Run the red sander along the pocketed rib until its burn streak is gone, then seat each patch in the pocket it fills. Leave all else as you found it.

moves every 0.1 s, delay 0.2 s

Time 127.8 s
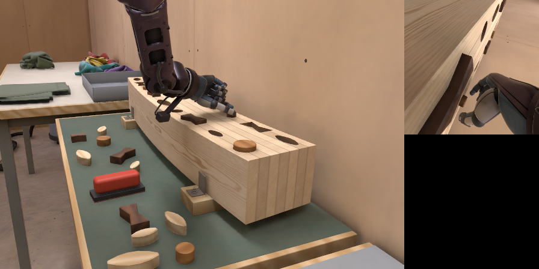C518 R516549454589546500500500600026t512513604i513566605m505536562r491534555l481534549e469475391

R509493494498494517500
R508494493498494518500
R508494494498493518500
R508494495498493518500
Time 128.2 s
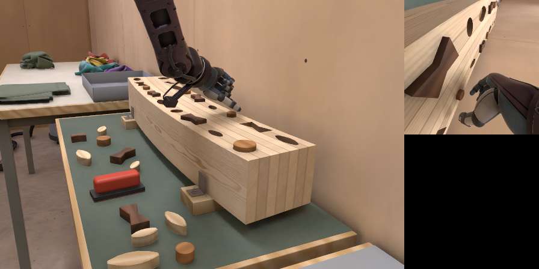C518 R519547451577564505492502600026t512513604i513566605m505536562r491534555l481533549e468469386

R508494494497494517500
R507495493497494517500
R507494494498494517500
R507494496498494517500
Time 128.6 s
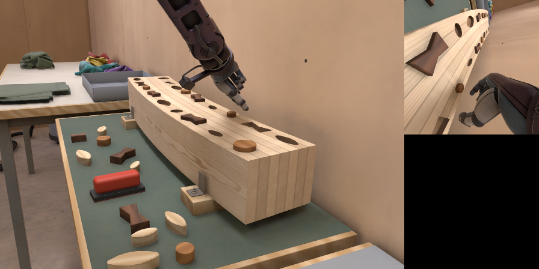C518 R523546448558581509483502598026t513513604i513566605m505536562r491534555l481533549e467468384

R505495498499495512500
hold
hold
hold
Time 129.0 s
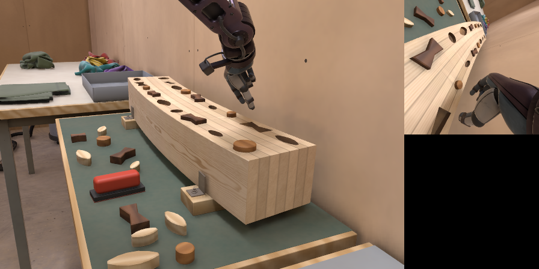C518 R525544447543590511476499597026t512513604i513566605m505536562r491534555l481533549e468470387

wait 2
Rt500499500i500502500m500500502
Rt500492501i502509501m499503515
Rt500484501i504515501m499518534
Rt500480499i505520499m499538540
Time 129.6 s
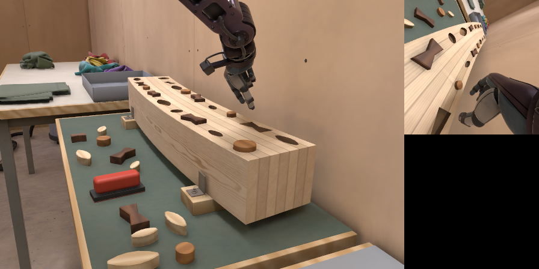C518 R525544447543590511476499597026t512512604i513567605m505536563r491534555l481533549e468470387

Rt500484498i505513499m501546529
Ri504509498m501538511
Ri502503499m501522501
hold
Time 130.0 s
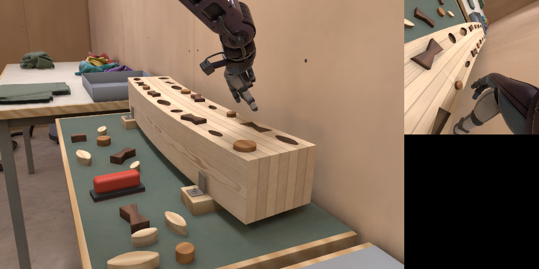C518 R525544447543590511476499597076t512492604i518587605m505575606r491534555l481533549e468470387

R498499501t500502501i500496501m500498499l501499501
R494495503t500511501i500486501m500489499
R488489505
R477488509498500504500t500511501i500496500m500495500
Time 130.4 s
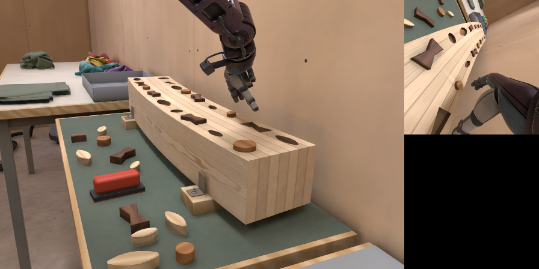C518 R524544448543590511476499597079t512492604i520584606m505584605r492534555l482533550e468469386

R468490514497500509500i500498499m500495500
R460494519497500513500t500497499i500499500m500497500
R455496522497500514500t500496499i500499500
R453498523496500515500t500500499i500499500
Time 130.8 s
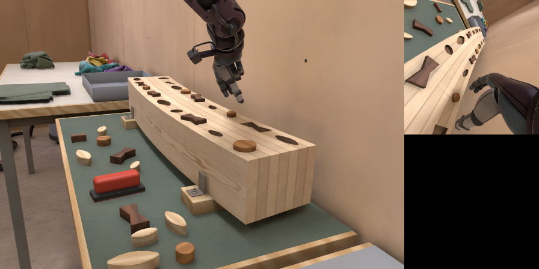C518 R515540452536593509476500597061t512503605i520576605m505577605r492534555l482533550e467466384

R453500522496500516500t500508500i500497500m500497500r500500499l500500499
R455502521496500515500t500502500i500501500m500499500r500500501l500501500
R459502519497500514500t500501500i501500500l500501500
R466502516497500511500i500501500r500500501l500500501
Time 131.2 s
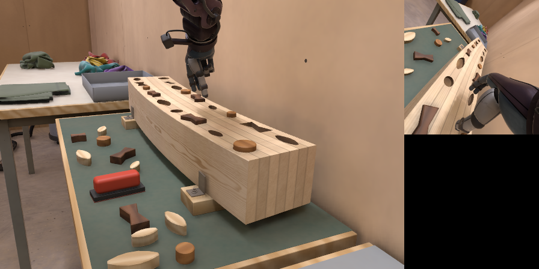C518 R495541461515599504476500597058t512504605i520574605m505575605r492533555l482533550e468467386

R473501512498500508500
R484500508
R492500503
R498500501
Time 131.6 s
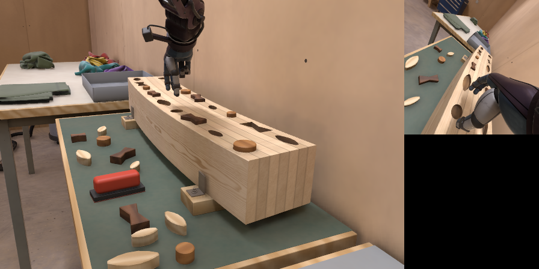C518 R482542467501600501476500597059t512503605i520575605m505575605r492533556l482533550e470468389

hold
hold
B499496495
B497487484
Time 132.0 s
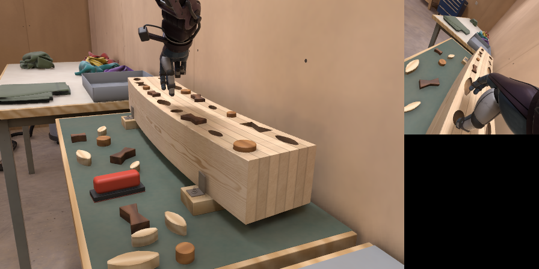C518 R482542467501600501476499597059t512503605i520575605m505575605r492533556l482533550e470468389

B494475471
B491465459
B488457449
B486452441
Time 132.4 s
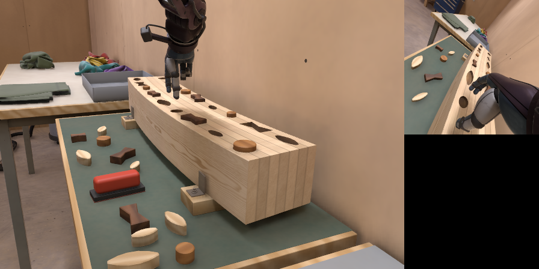C518 R488542450501600500484500599059t512503605i520575605m505575605r492533556l482533550e470468373

B485448437
B485447436
B486449439
B487454444
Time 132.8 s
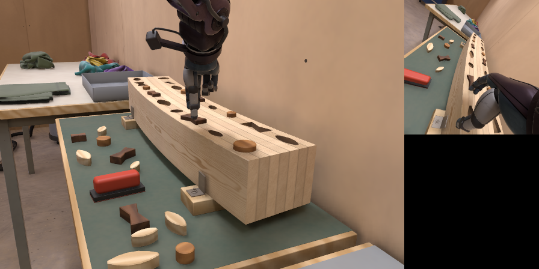C518 R499542407501600501502499600059t512503605i520575605m505575605r492533556l482533550e467468335

B489461452
B492469463
B495480476
B497491489
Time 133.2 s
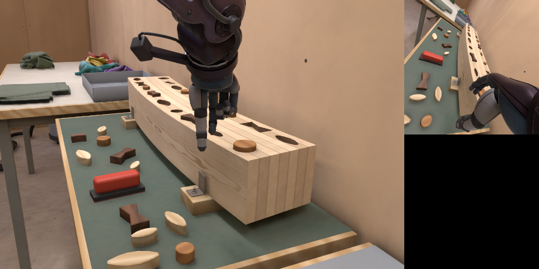C518 R501542370501600501517499599059t512503604i520575605m505575605r492533556l482533550e460468305

hold
hold
hold
hold
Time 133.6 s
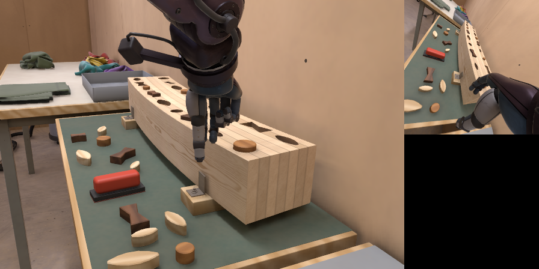C518 R501541368501600500518500598059t512503605i520575605m505575605r492533556l482533550e459468301

hold
hold
hold
hold
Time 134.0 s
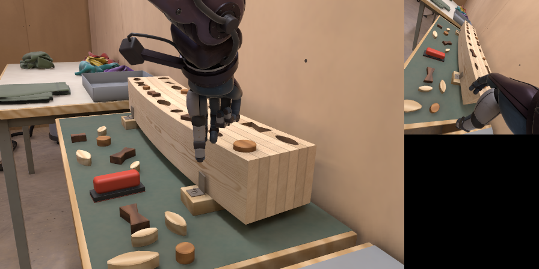C518 R501542368501600500518499598059t512503604i520575605m505575605r492533556l482533550e459468301

hold
hold
R496507502500501500500
R492517505500502500500
R489532507500504500500
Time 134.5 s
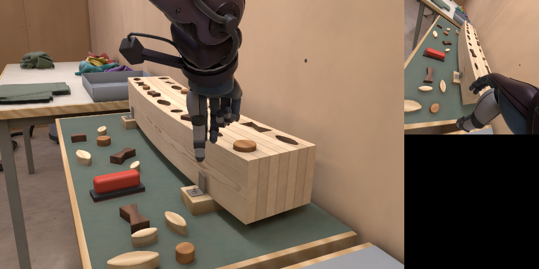C518 R501542368501600500518499598059t512503604i520575605m505575605r492533556l482533550e459469302

R488545507500507500500
R488553506500509500500
R489554506500509499500
R491550506500508499500
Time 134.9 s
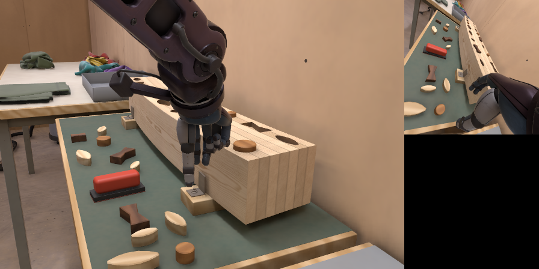C518 R497557370501600500525499597059t512503604i520575605m505575605r492533556l482533550e461476305

R493542505500507500500
R495532503500505500500
R497521501499503499500
R499511500
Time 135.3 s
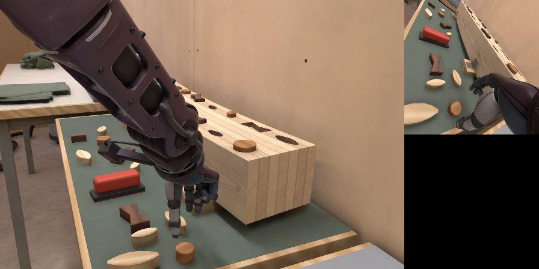C518 R494577372500600501536499593059t512503604i520575605m505575605r492533556l482533550e462486311

R500505500
R500501501500500500500
hold
hold
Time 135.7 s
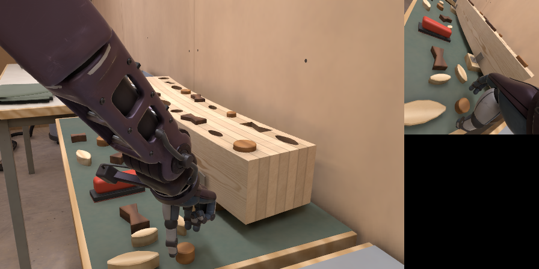C518 R494581372501600500537500593059t512503604i520575605m505575605r492533556l482533550e462489312

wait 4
R498500501
hold
hold
hold
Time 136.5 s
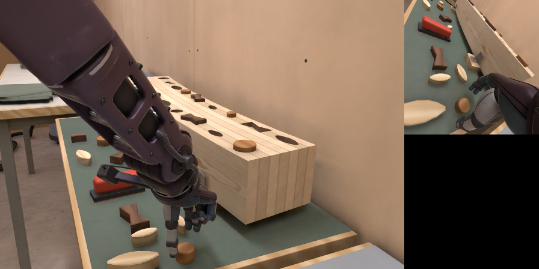C518 R493581372501600500537500593059t512503604i520575605m505575605r492533556l482533550e462489312

R499508501t500512500i500488500m500488500e507500508
R500516501501501500500e514500516
R501515501t500511500i500489500m500488500e514499516
R501508501t500510500i500495500m500493500e508499509
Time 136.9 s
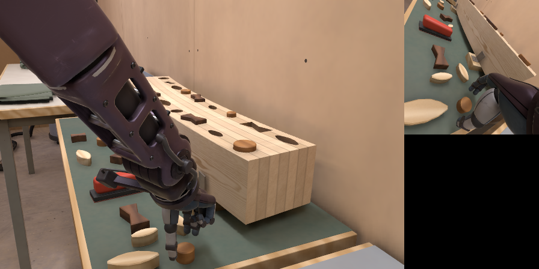C518 R493585372501600501538499593043t512511605i520567606m505566605r492533556l482533550e465489315

R499502501t500505500i500495500e503500504
Ri500495500m500495500
Rt500500499i500499500m501500500
Rt501506498i500497499m500497499r500500499l500500499
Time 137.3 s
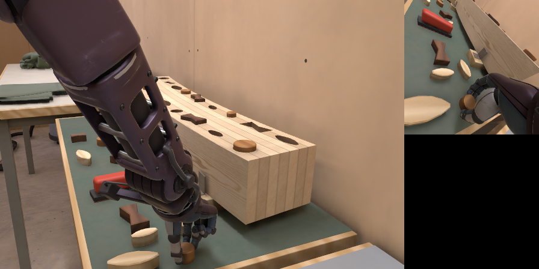C518 R494587372501600501538499592028t512519605i520560605m505559605r492533556l482533550e467489318

R499494502t501513497i499494498m500494498r500500497l501500498
R499487502t501518496i499491498m499491498e492499488
R499478500m500492497l501500498e488495482
R500473500r500500497l501500498e489491482
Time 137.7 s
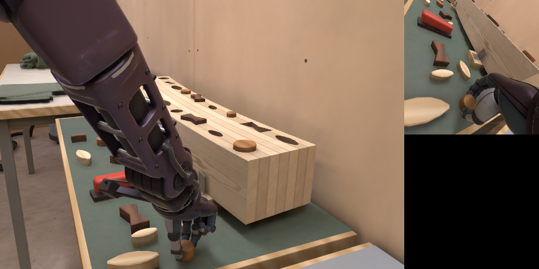C518 R494585372501600501538499592024t513521604i520558605m505558605r492533554l482533549e465488316

R500480501i499491498m500492497
Rl500500498
Rr500500498l500500498
hold
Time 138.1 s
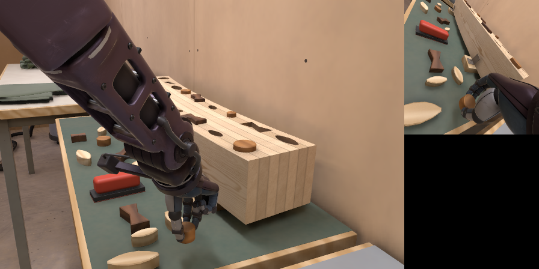C518 R494577371501600501538499592023t513522604i520558605m505557605r492533551l483533547e462486311

hold
Rt501515496i499493498m500493498r500501498l500501498
R498493504t500514496
R497482508
R496473516r500501499l500501499
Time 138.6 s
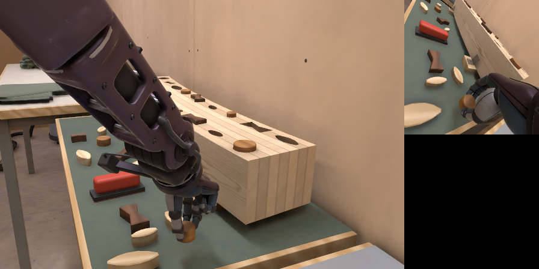C518 R494577372501600501538499592023t513522604i520558605m505558605r492534549l482533544e462486311

R495468527500501500500
R495468537500502500500
R495469543500503500500
R495472547t501514496r499501499
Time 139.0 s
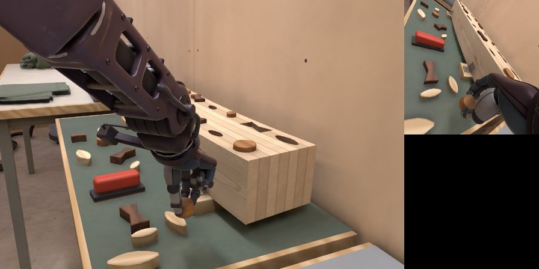C518 R493564382501600501540499592023t512522604i520558605m505558605r492535548l482535543e461486310

R494473550500502500500
R494475551500502500500
R495477552500503500500
R496479551e518512539
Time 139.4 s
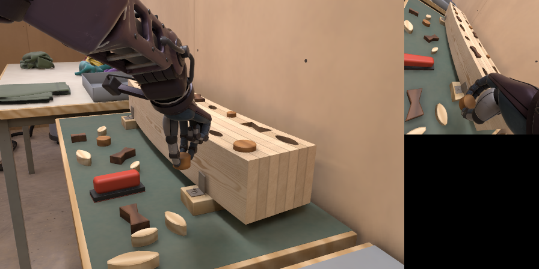C518 R491554399501600501542499591023t512522604i520558605m505558605r491535547l482535543e466491319

R495481551500502500500e517510542
R494484551500502500500e515510545
R494486553500502499500
R493488554500502499500
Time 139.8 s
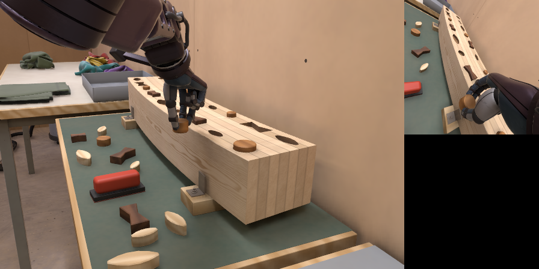C518 R490546420500600501545499589023t512522604i520558605m505558605r491535547l482535543e473496336

R493490554500503500500
R492494554500503500500
R492498554500502499500
R492504549500502499500
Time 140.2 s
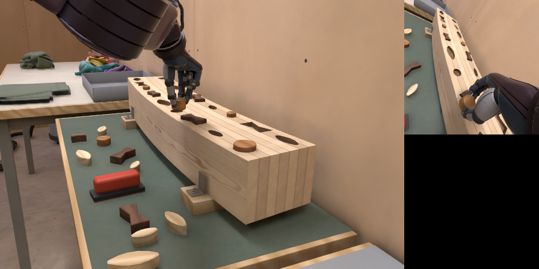C518 R488541443500600500549500587023t512522604i520557605m505558605r491535547l482535543e476500358

R494510540
R496514528500501500500e493503528
R498516515e494503515
R499512506e496503505
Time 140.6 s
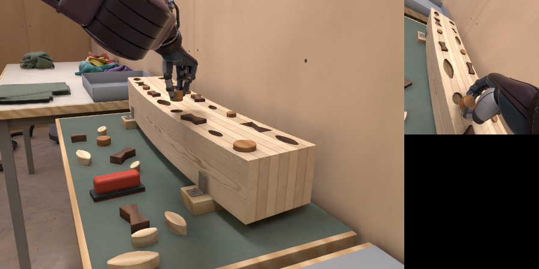C518 R486544462501600500551500586023t512522604i520557605m505558605r491535547l482535543e474502376

R498508501
hold
hold
Rt503514497r500501500
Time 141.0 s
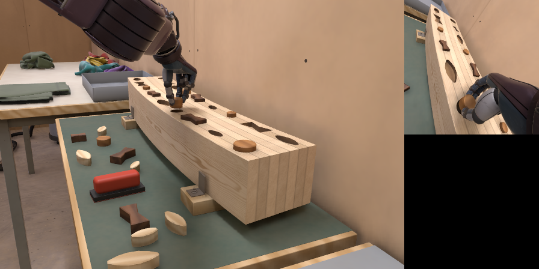C518 R485548464501600500551500586023t512522604i520557605m505558605r491535547l482535543e472503377

hold
hold
R499502500501500499500
R499505499502500498500t500512496i499494499m500495498
